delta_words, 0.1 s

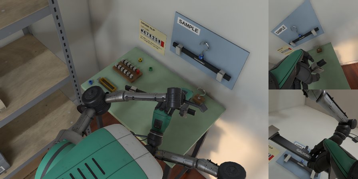R 139 947 667, 44 8 90, -3 -99 10, 18, tips 15 20 125, 23 53 126, 4 54 126, -13 54 122, -27 52 109. L 215 934 623, 8 100 -1, -46 3 -89, 29, tips 16 -16 125, 15 -77 125, 6 -44 73, -10 -40 63, -21 -39 57. Base. Camera 1144, 0 79 61, 100 0 0

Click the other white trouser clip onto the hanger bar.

R right 0 close 15t503530492i497485494m501493497r501497499l501499499 L left 1 up 2 tipaway 0 close 1t500500500i500500500m500499500r500500501l501500502 B500500500
